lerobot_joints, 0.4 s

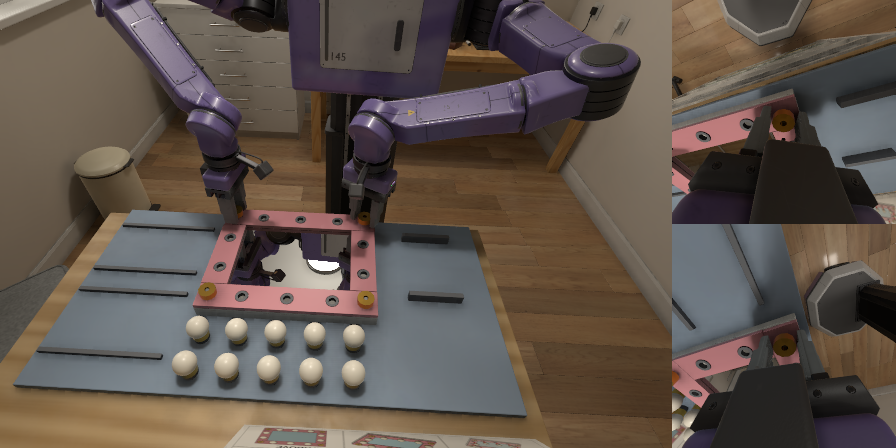R joints 131 47 22 127 -73 -55 172, 382 -247 881, 0 0 -100, -100 8 0, 36. L joints 87 27 73 117 -75 -89 -87, 362 30 883, 0 0 -100, 42 91 0, 36. Torso joints 789. Base. Camera 920 18 1398, -71 -6 -70, -11 99 3
{"right_j1.pos": 130.6, "right_j2.pos": 47.1, "right_j3.pos": 22.2, "right_j4.pos": 127.3, "right_j5.pos": -72.5, "right_j6.pos": -54.8, "right_j7.pos": 172.1, "right_grip.pos": 38, "left_j1.pos": 87.3, "left_j2.pos": 27.1, "left_j3.pos": 73.1, "left_j4.pos": 116.8, "left_j5.pos": -74.5, "left_j6.pos": -89.3, "left_j7.pos": -86.8, "left_grip.pos": 38, "t1.pos": 789.4, "forward.pos": 0.0, "left.pos": 0.0, "turn_left.pos": 0.0}

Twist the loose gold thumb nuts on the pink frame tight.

{"right_j1.pos": 129.0, "right_j2.pos": 50.2, "right_j3.pos": 24.8, "right_j4.pos": 127.5, "right_j5.pos": -73.3, "right_j6.pos": -58.5, "right_j7.pos": 142.3, "right_grip.pos": 38, "left_j1.pos": 90.0, "left_j2.pos": 26.2, "left_j3.pos": 70.9, "left_j4.pos": 116.7, "left_j5.pos": -73.7, "left_j6.pos": -86.8, "left_j7.pos": -59.4, "left_grip.pos": 38, "t1.pos": 789.7, "forward.pos": 0.1, "left.pos": 0.0, "turn_left.pos": 0.0}
